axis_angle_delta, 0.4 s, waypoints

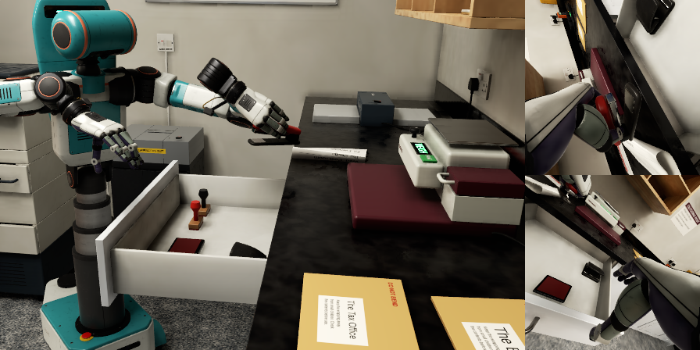R 550 -123 988, 20 12 -97, 81 54 24, 93, tips 15 -10 122, 21 103 119, 4 105 123, -13 105 119, -28 102 98. L 617 297 1021, 9 79 -61, -96 23 15, 17, tips 16 -30 121, 21 -58 122, 3 -66 123, -13 -60 119, -28 -60 108. Camera 1668 -584 1354, -74 59 -32, 62 79 1

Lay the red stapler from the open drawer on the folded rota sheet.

right position: -8.4 -3.5 -9.0; rotation: -0.07 0.14 0.99 11.3; thumb: 0.0 0.0 0.0; index: 0.0 0.0 0.0; middle: 0.0 0.0 0.0; ring: 0.0 0.0 0.0
left position: -0.3 10.4 -0.1; rotation: 0.08 -0.01 1.00 25.0; gripper: 0.3; thumb: -0.2 -3.0 -1.4; index: -0.1 1.5 -0.6; middle: 0.1 1.5 -0.7; ring: 0.1 0.8 -0.3; little: 0.0 0.0 0.0
